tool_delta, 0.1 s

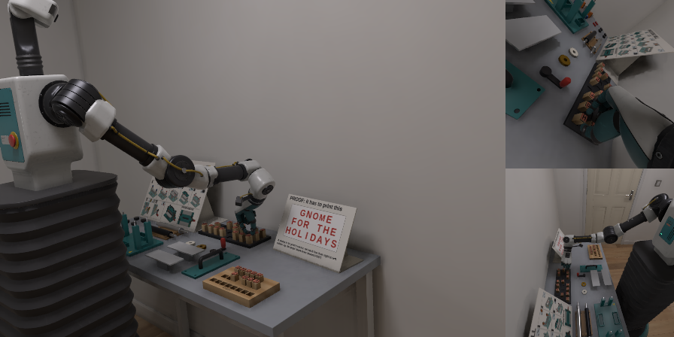R -59 536 1533, 12 99 12, -71 0 70, 11, tips 15 29 124, 15 65 126, 7 43 74, -10 40 66, -21 39 60. Base. Camera 595, -2 20 98, 100 8 0

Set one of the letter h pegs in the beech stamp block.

R501503511500499499499t500500500i500500500m500500500r500500500l500500499 B500500500
